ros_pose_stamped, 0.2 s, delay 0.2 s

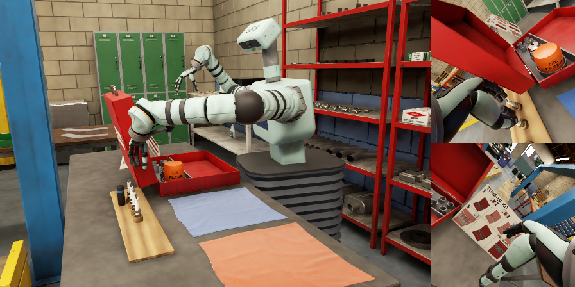R 348 -439 336, 0 0 -100, 100 0 0, 81, tips 13 -10 103, 18 89 104, 3 90 105. L 574 248 148, -4 -2 -100, -47 88 0, 38, tips 13 -14 104, 18 -65 106, 4 -65 105. Base. Camera 518 1314 448, -17 -96 -22, -98 18 -3
right_pose: {position: {x: 0.3485, y: -0.4391, z: 0.3357}, orientation: {x: -0.707, y: -0.707, z: -0.001, w: 0.002}}
right_gripper: {position: 0.0806}
right_thumb: {thumb_x: 0.0126, thumb_y: -0.0103, thumb_z: 0.1033}
right_index: {index_x: 0.0178, index_y: 0.0890, index_z: 0.1043}
right_middle: {middle_x: 0.0034, middle_y: 0.0895, middle_z: 0.1053}
left_pose: {position: {x: 0.5739, y: 0.2480, z: 0.1476}, orientation: {x: 0.243, y: -0.970, z: 0.008, w: 0.021}}
left_gripper: {position: 0.0380}
left_thumb: {thumb_x: 0.0127, thumb_y: -0.0142, thumb_z: 0.1042}
left_index: {index_x: 0.0176, index_y: -0.0649, index_z: 0.1055}
left_middle: {middle_x: 0.0035, middle_y: -0.0647, middle_z: 0.1050}
base: {forward: 0.0000, left: 0.0000, turn_left: 0.000}

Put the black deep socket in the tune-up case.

right_pose: {position: {x: 0.3483, y: -0.4390, z: 0.3358}, orientation: {x: -0.707, y: -0.707, z: -0.001, w: 0.002}}
left_pose: {position: {x: 0.6226, y: 0.2407, z: 0.1313}, orientation: {x: 0.177, y: -0.984, z: 0.002, w: 0.018}}
left_gripper: {position: 0.0383}
left_thumb: {thumb_x: 0.0129, thumb_y: -0.0140, thumb_z: 0.1050}
left_index: {index_x: 0.0176, index_y: -0.0647, index_z: 0.1055}
left_middle: {middle_x: 0.0035, middle_y: -0.0650, middle_z: 0.1053}
